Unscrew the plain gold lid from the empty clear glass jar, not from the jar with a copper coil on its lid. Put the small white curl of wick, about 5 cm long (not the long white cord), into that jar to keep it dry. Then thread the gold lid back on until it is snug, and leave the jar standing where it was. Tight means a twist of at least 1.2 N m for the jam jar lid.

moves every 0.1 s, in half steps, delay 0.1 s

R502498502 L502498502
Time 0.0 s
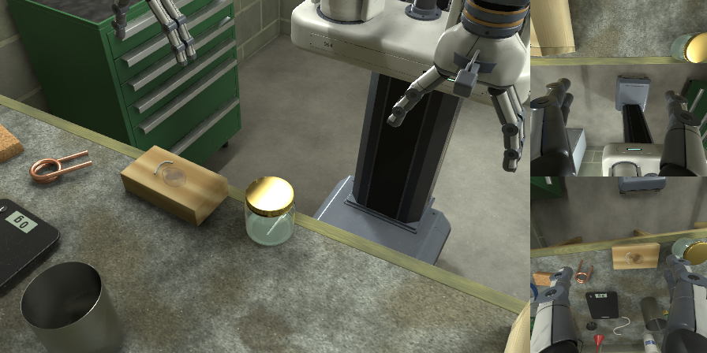C544 R452596431500600500584500446126t500425646i512574647m488574647e467545448 L559596369500600500416500554126t500575645i512426647m488426647e569545389

R504498500500502500500
R504498498500504500500 L500500500500502502500
R508496494500510500500 L496504500500504506500
R512498493500516500500 L494508500498504508500
R519498487500522500500 L492510500497506510500i500501500m500501500
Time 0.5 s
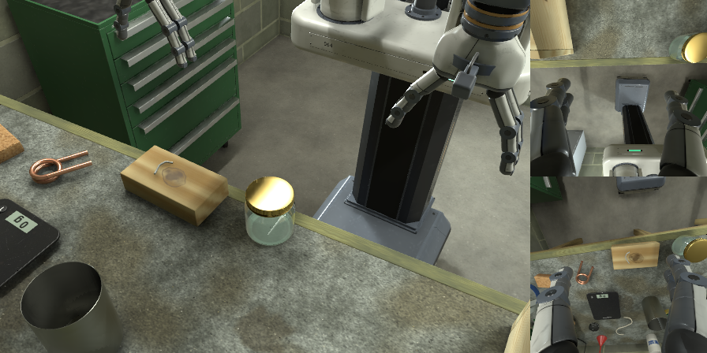C544 R453596430500600500582500442126t500425646i512574647m488574647e468545448 L558597368498600500417498555126t500575645i512426647m488426647e570546389

R523498483498528500500t500501500i500499500m500499500 L490514499497508514500t500499500
R527498478498534500500t500503501i500498501m500498501 L488518499497510516500
R531498476500538500500t500507503i500495502m500495502 L484520501497512518500
R531500476500540500500t500502501i500498501m500498501 L482522501497512518500
R529500478500540500500t500505502i500496501m500496501 L482524499495512518500t500499500i500501500m500501500
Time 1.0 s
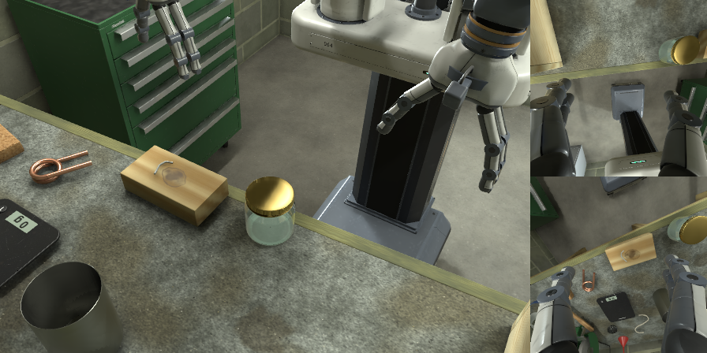C544 R459596425500600500562500422125t500429647i512571648m488571648e473545443 L555602368485599498422490562126t500574646i512427647m488427647e573550390

R529500478500540500500t500499499i500501499m500501499 L484524501495510518500
R527500478500540500500t500506501i500495501m500495501 L484522503495510518500
R529502476500540500500t500498499i500501499m500501499 L482522505495510518500
R527502476498540500500t500506501i500495501m500495501 L482524507493512518500t500499500
R529500476498540500500t500498499i500502499m500502499 L482524507493512520500
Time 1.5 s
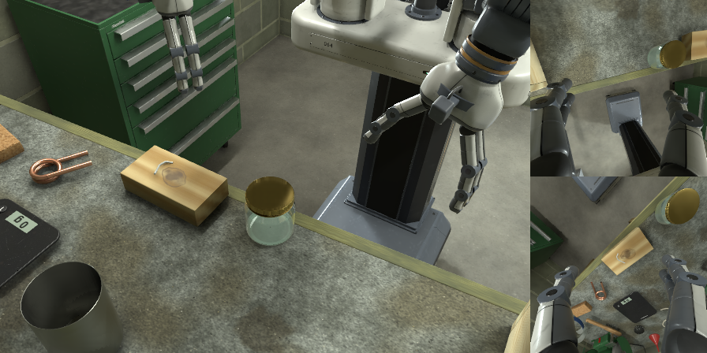C544 R466597418500600500531500405119t500432648i512568648m488568648e479546438 L549608367470595496431481570126t500573646i512428647m488428647e577558391

R529500478500540500500t500503500i500498500m500498500 L482524507493510520500
R529502476500540500500t500497498i500502499m500502499 L481524509493510518500
R527506476500540500500t500503500i500498500m500498500 L481524509493510518500i500501500m500501500
R525506477500540500500t500496498i500502499m500502499 L481526509493510518500t500497501i500502501m500502501
R525504477500538500500t500497499i500502499m500502499 L481526509491510518500t500494502i500505502m500505502
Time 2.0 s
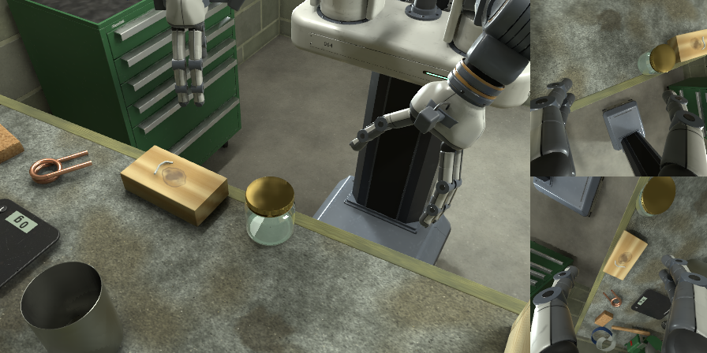C544 R473599411500600500495500400116t500434647i512567648m488567648e485547432 L544615369455589494441475577126t500572646i512429647m488429647e580567395

R525502477498538500500i500502499m500502499 L481526511491510518500t500500499i500501500m500501500
R525502477498540500500t500499499 L481526513491510518500t500501499i500499499m500499499
R527504478500540500500 L481526513491510518500t500501499i500499499m500499499
R527504476500540500500t500501500 L481526513491510518500t500501500i500499499m500499499
R525506477500540500500i500499500m500499500 L481526513491508518500
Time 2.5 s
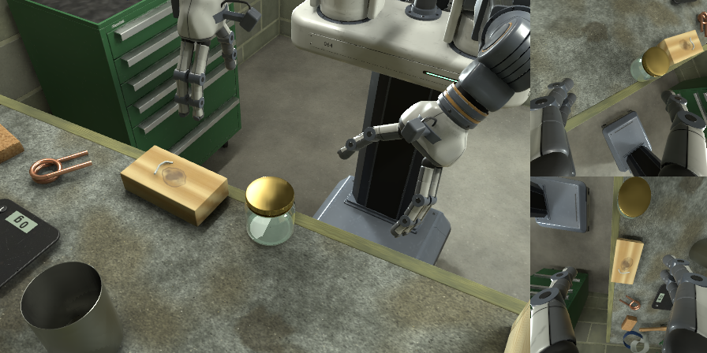C544 R480600405500600500461500408121t500431645i512569647m488569647e490548426 L538622371441581492452474584123t500570646i512430647m488430647e583577399

R523506479498540500500t500501500i500500499m500500499 L483526513489508517500
R523508481498540500500t500503500i500499500m500499500 L483526515489508517500
R523508481500538500500t500508502i500495502m500495502 L483524515489508517500t500499500i500501500m500501500
R521508481500538500500t500502501i500498501m500498501 L483524517489508517500
R521508483500540500500t500505501i500495501m500495501 L483524517489508517500
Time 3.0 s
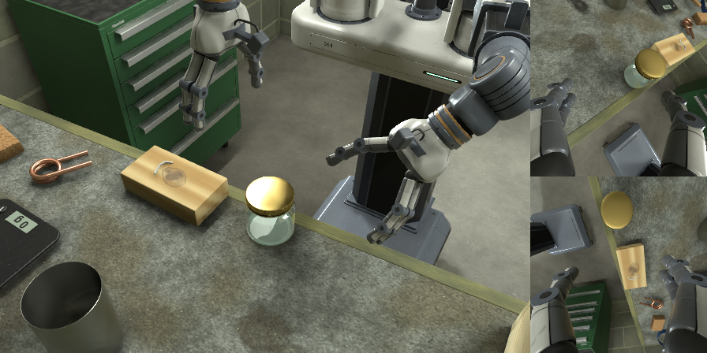C544 R486603399500600500432500427114t500436646i512566647m488566647e495550421 L533629374429570490463475589123t500571646i512430647m488430647e585588403

R521508483498540500500t500498500i500501500m500501500 L483524517489508517500
R521508483498540500500t500505501i500496501m500496501 L485524517489508517500i500501500m500501500
R521510483500540500500t500498499i500501499m500501499 L485524517489508517500t500498501i500502501m500502501
R519512485500540500500t500505500i500496500m500496500 L485522517489506517500t500494501i500505501m500505501
R519512485500540500500t500498499i500503499m500503499 L485522517489506517500t500499500i500500499m500500499
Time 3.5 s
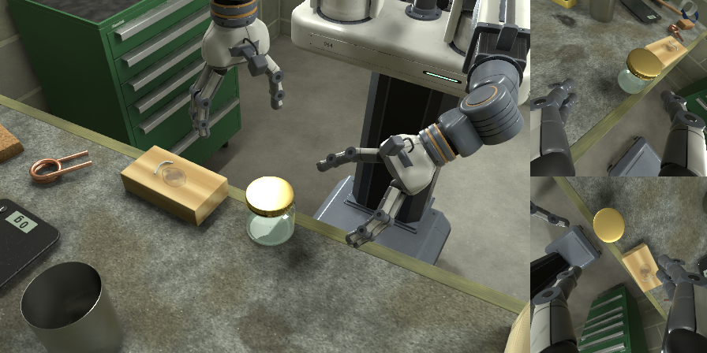C544 R491606394500600500410500455109t500438647i512563648m488563648e499552417 L529636378419558489473479594120t500569646i512432647m488432647e587600408

R519512487498540500500t500497499i500502499m500502499 L485520517487506517500t500501499i500499499m500499499
R519510487500538500500i500501499m500501499 L485520517487506515500t500502499i500498499m500498499
R517510487500538500500t500498499i500501499m500501499 L487518517487506515500
R517512487500540500500t500502500i500499500m500499500 L489518517487506517500
R517514489498540500500t500501500 L489516517487504517500t500499500i500501500m500501500
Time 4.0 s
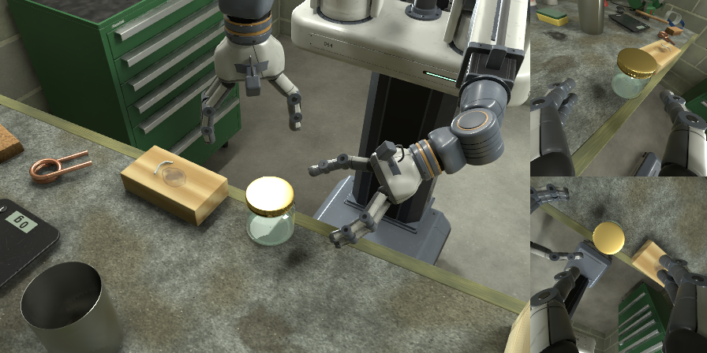C544 R495609390500600500401500489112t500435646i512564647m488564647e503555413 L524641382411544488480487597119t500568646i512433646m488433646e588610412

R515514491498540500500t500503500i500498500m500498500 L489516517487504517500
R512514493500540500500t500506501i500495501m500495501 L489514517487504517500
R512516493500538500500t500501500i500499500m500499500 L491514518487504515500
R514514493500536500500t500505501i500496501m500496501 L491510518489504515500
R512512495500530500500t500497499i500501499m500501499 L493508516489502513500
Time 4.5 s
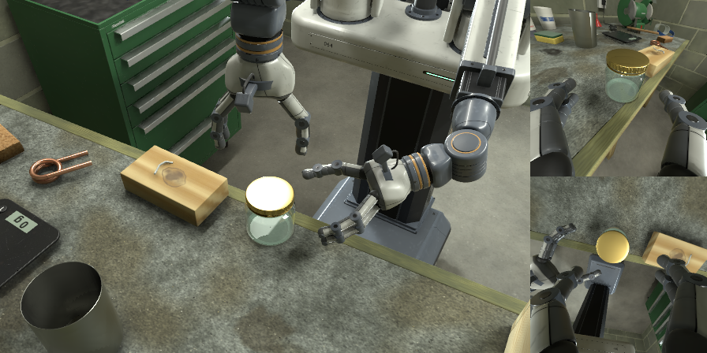C544 R498614387500600500403500524105t500440646i512561647m488561647e506559411 L521646386405529487485495599117t500567646i512434646m488434646e589621416

R510508497500526500500t500497499 L495504512491502512500
R506506498498518500500 L495502510494502508500
R504504500498512500500 L498500506
R502502502500506500500i500501500m500501500 L500500506498500502500
L500498504
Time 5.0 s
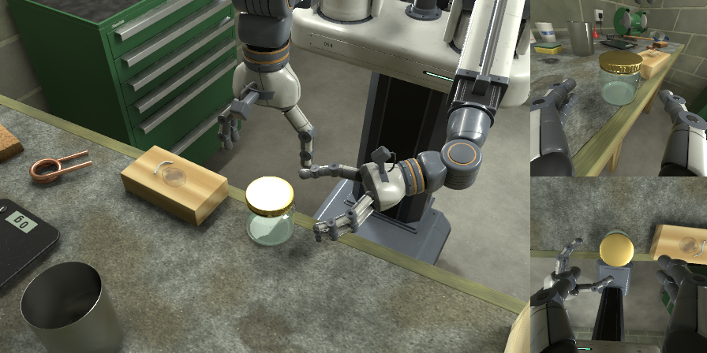C544 R500617386500600500409500541108t500437645i512562646m488562646e508562410 L520647388403521487487500599117t500567646i512434646m488434646e588626418

hold
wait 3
L502496502
R502494504 L502494504
hold
hold
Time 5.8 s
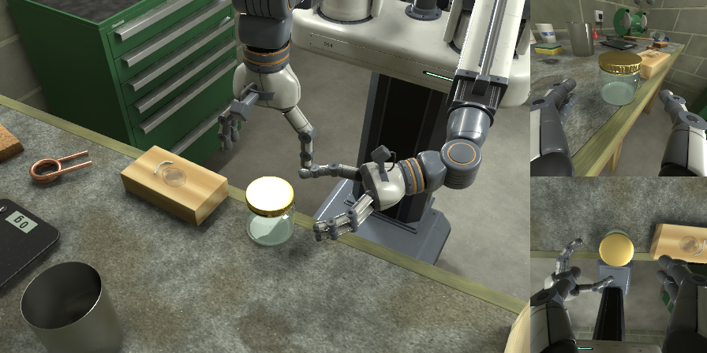C544 R500616386500600500409500541109t500437645i512563646m488563646e508562410 L520647388403521487486500599117t500567646i512434646m488434646e589626418

hold
R500498502500502500500i500499500m500499500 L500498502
R500500502500504500500 L498498502
R500504502500508500500 L494500500
R502506502500512500500t500501500 L490502499
R502510502500516500500 L488504499
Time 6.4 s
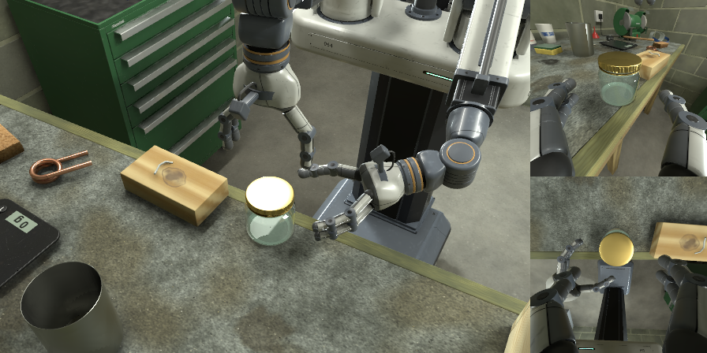C544 R500617386500600500410500544108t500437645i512562646m488562646e508562410 L519647388403521487486500599117t500567646i512434646m488434646e588626418

R502514502498520500500i500499500m500499500 L486504501i500501500m500501500
R502518502498526500500 L484504501t500499500
R502520500500530500500 L480504501t500499500
R502522498500530500500t500504501i500496501m500496501 L478504499t500496501i500504501m500504501
R502522500500530500500t500502500i500498500m500498500 L478506499t500499500i500501500m500501500
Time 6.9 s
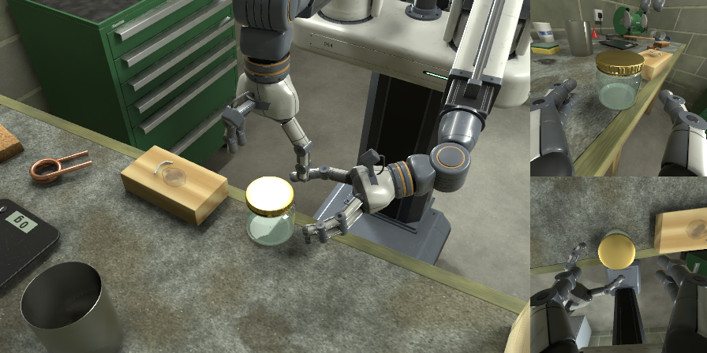C544 R500621386500600500420500561107t500438645i512561646m488561646e508566410 L515648387403521487487500599115t500567646i512435646m488435646e585628417

R502522502500532500500t500504501i500496501m500496501 L480506499t500497501i500503501m500503501
R504522502500532500500t500500499i500500499m500500499 L480506499t500500499i500500499m500500499
R502524500500532500500t500502500i500498500m500498500 L480504501t500497500i500503500m500503500
R502524500500530500500t500498500i500501500m500501500 L480504501t500499499i500501499m500501499
R500524502500532500500t500499500i500501500m500501500 L482504501t500496501i500504501m500504501
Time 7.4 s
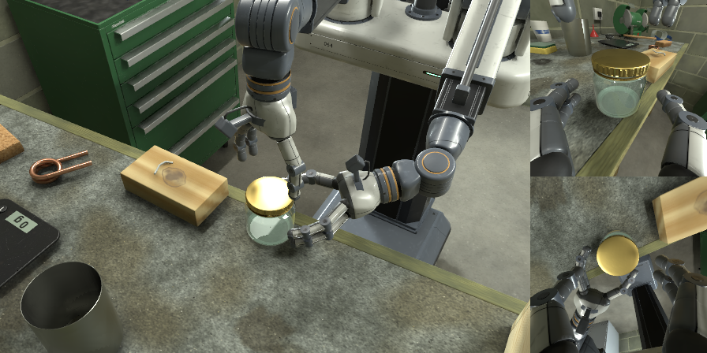C544 R501628386500600500440500580100t500441645i512558647m488558647e508572409 L510650387403521487487500599109t500564646i512438647m488438647e580630416

R502524502500532500500t500499500i500499500m500499500 L482504499t500499500i500501500m500501500
R500524502498530500500t500501500i500499500m500499500 L482502501t500498501i500503501m500503501
R502524502498530500500 L482502501t500500499i500501500m500501500
R500522502500528500500 L484502501t500497500i500503500m500503500
R500518502500524500500 L488500499t500499499i500500499m500500499
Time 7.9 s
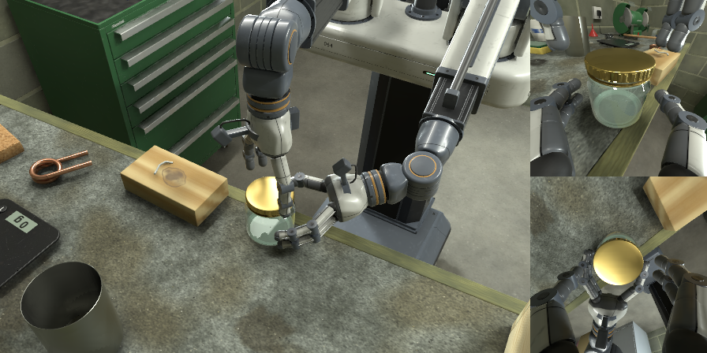C544 R501635386500600500464500593100t500440646i512558647m488558647e508577410 L505652386403521487487500599103t500561646i512441647m488441647e576631415

R500514500500518500500t500504500i500497500m500497500 L490500499t500496500i500503500m500503500
R500510502500514500500t500500499i500499500m500499500 L492498500t500501500i500499500m500499500
R502506502500510500500t500503500i500497500m500497500 Li500499500m500499500
Rt500499500i500501500m500501500 L498498502
R502498502500502502500
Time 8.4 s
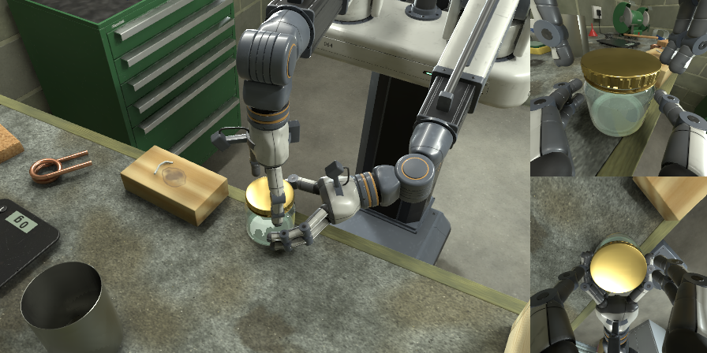C544 R501639386500600500480500598097t500442645i512556647m488556647e508581410 L502653386403521487487500599101t500560646i512442647m488442647e573632414

R500498502
R500498502500500500500
hold
Lt500495500i500504500m500504500
R504498502 Li500505500m500505500
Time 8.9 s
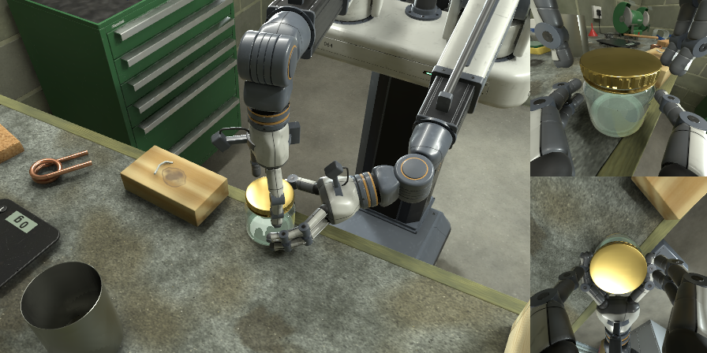C544 R501639386500600500481500598098t500442645i512557647m488557647e508581409 L502653386403521487486500599102t500560646i512441647m488441647e573632414

Rt500505500i500496500m500496500 Lt500495500
R504498502t500506500i500495500m500495500 Li500505500m500505500
R502498502t500505500 L500496502i500505500m500505500
Ri500495500m500495500 Lt500498500i500505500m500505500
Rt500501500i500495500m500495500 Lt500497500i500505500m500505500
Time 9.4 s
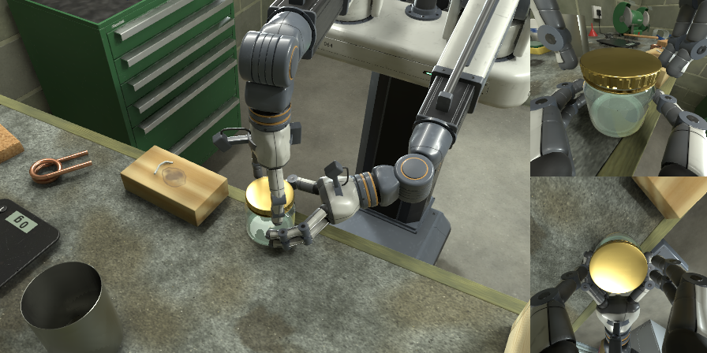C544 R501640386500600500481500598089t500447645i512553647m488553647e509581410 L502653386403521487486500599089t500555646i512449647m488449647e573632414

Rt500501500i500495500m500495500 Lt500496500i500505500m500505500
Rt500503500i500495500m500495500 Li500505500m500505500
Rt500504500i500495500m500495500 Lt500496500i500499500m500505500
Rt500504500i500495500m500495500 Lt500496500i500498500m500505500
Rt500504500i500499500m500499500 Lt500500499i500501500m500501500
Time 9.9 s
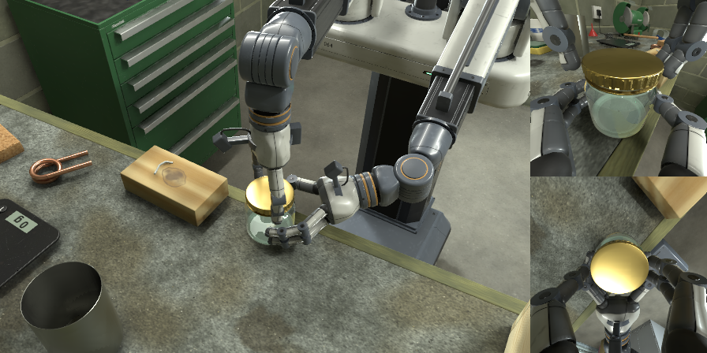C544 R501640386500600500481500598080t500450645i512546647m488546647e509581410 L502653386403521487486500599081t500551646i512452647m488454647e573632414

Rt500504500i500501500m500501500 Lt500487500i500512500m500511500
Lt500473497i500523498m500522498
Rt500503500 Lt500463493i500530496m500530495
Rt500504500i500495500m500495500
Rt500518498i500484499m500484499 Lt500462492i500530495m500531494
Rt500531494i500474497m500473497 Lt500463492
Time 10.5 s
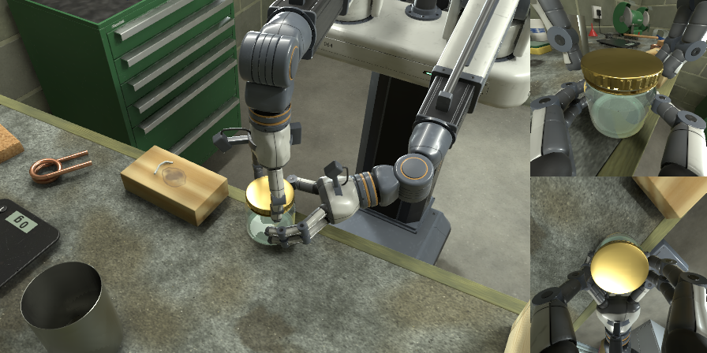C544 R501640386500600500481500598074t500455645i512545647m488545647e509581410 L502653386403521487486500599076t500548645i512454647m488455647e573632414

Rt500536492i500472496m500471496 Li500531495
Rt500537490i500470494m500469494
Rt500538490
Rt500537490
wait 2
R500498502500494500500
R500498502500488500500
R500496504500482500500
R502496504498478500500
R502496502498474500500
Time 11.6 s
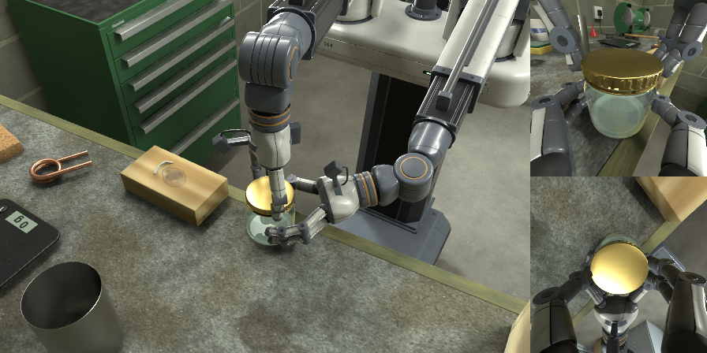C544 R501640386500600500475500597071t500456645i512544646m488544647e509582409 L502653386403521486485500599076t500548645i512454647m488455646e573632415

R502496502500468500500
R502498502500464500500
R502498504500460500500
R502496504500456500500
R502496504500452500500
